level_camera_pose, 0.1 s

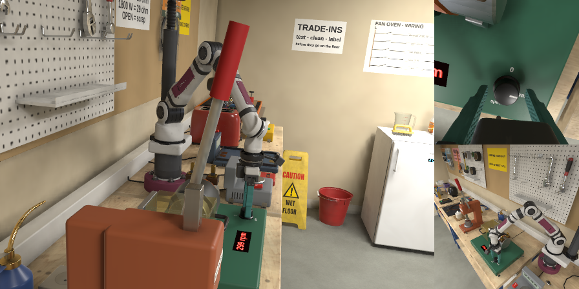R 122 468 1068, 0 100 0, -1 0 100, 55. Camera 545, 2 25 97, 100 -7 0
R531617517500600500499500600055

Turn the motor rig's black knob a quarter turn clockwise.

R531607517500600500499500600055
